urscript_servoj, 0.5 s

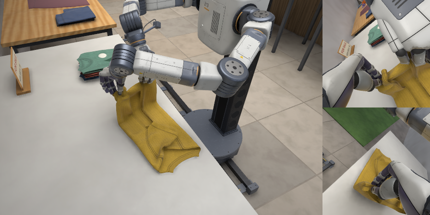R joints 89 4 -82 75 103 -68 -30, 508 150 151, 1 -6 -100, -15 99 -6, 0, tips 13 37 125, 19 52 126, 4 52 125, -13 47 122, -28 49 109. L joints 80 36 -67 67 108 -78 -54, 643 165 152, 1 -6 -100, -15 99 -6, 0, tips 14 -36 126, 21 -49 125, 4 -51 126, -13 -47 122, -28 -49 109. Torso joints 613. Base. Camera 797 856 685, -32 -67 -67, -90 43 0
servoj([1.5515, 0.0757, -1.4233, 1.3095, 1.7943, -1.1944, -0.5242]) # right
rq_move(255) # right
set_thumb([0.013, 0.037, 0.125]) # right
set_index([0.019, 0.052, 0.126]) # right
set_middle([0.004, 0.052, 0.125]) # right
set_ring([-0.013, 0.047, 0.122]) # right
set_little([-0.028, 0.049, 0.109]) # right
servoj([1.4022, 0.6259, -1.1627, 1.1630, 1.8827, -1.3651, -0.9345]) # left
rq_move(255) # left
set_thumb([0.014, -0.036, 0.126]) # left
set_index([0.021, -0.049, 0.125]) # left
set_middle([0.004, -0.051, 0.126]) # left
set_ring([-0.013, -0.047, 0.122]) # left
set_little([-0.028, -0.049, 0.109]) # left
set_torso([0.613])
set_base([0.000, 0.000, 0.0000])

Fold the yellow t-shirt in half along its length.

servoj([1.5733, 0.0171, -1.4096, 1.2578, 1.7962, -1.2089, -0.5101]) # right
set_thumb([0.017, 0.062, 0.114]) # right
set_index([0.019, 0.037, 0.120]) # right
set_middle([0.005, 0.045, 0.122]) # right
set_ring([-0.013, 0.048, 0.122]) # right
servoj([1.4099, 0.6596, -1.1393, 1.1644, 1.9012, -1.3977, -0.9531]) # left
set_thumb([0.017, -0.064, 0.115]) # left
set_index([0.019, -0.036, 0.119]) # left
set_middle([0.004, -0.044, 0.123]) # left
set_little([-0.028, -0.048, 0.109]) # left
